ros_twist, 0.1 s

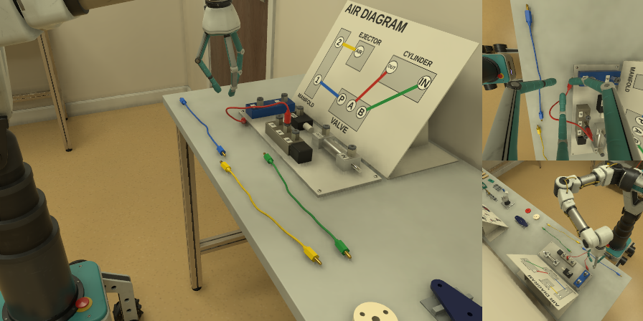R 534 23 92, 9 4 -99, 85 -53 6, 31, tips 0 -22 199, 19 11 199, -19 11 199. Base. Camera 162 -897 494, 35 78 -52, 91 -41 0

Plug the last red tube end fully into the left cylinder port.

twist: {linear: {x: 0.011, y: -0.036, z: -0.008}, angular: {x: 0.51, y: -0.14, z: -1.09}}
gripper: {position: 0.020}
thumb: {thumb_x: 0.000, thumb_y: 0.009, thumb_z: 0.000}
index: {index_x: -0.009, index_y: -0.005, index_z: 0.001}
middle: {middle_x: 0.000, middle_y: 0.000, middle_z: 0.000}
cmd_vel: {linear: {x: 0.000, y: 0.000}, angular: {z: 0.00}}
